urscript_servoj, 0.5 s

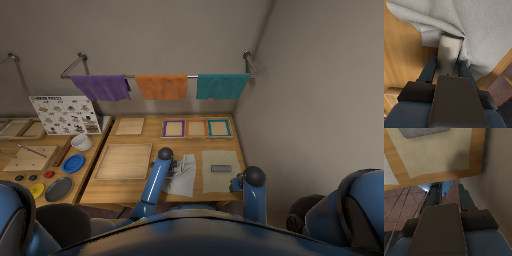R joints 8 -30 144 0 -114 -7, 236 -235 143, 0 0 -100, 0 -100 0, 50. L joints -17 -6 105 0 -99 -74, 385 123 30, 0 0 -100, -100 1 0, 56. Torso joints 740. Base. Camera 104 -2 857, 59 -2 -80, -3 -100 0
servoj([0.1323, -0.5209, 2.5090, 0.0043, -1.9895, -0.1303]) # right
rq_move(119) # right
servoj([-0.2963, -0.1014, 1.8290, -0.0003, -1.7316, -1.2830]) # left
rq_move(104) # left
set_torso([0.740])
set_base([0.000, 0.000, 0.0000])

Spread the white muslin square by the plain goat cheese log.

servoj([-0.2921, -0.0998, 1.8168, 0.0041, -1.7199, -1.2865]) # left
rq_move(117) # left
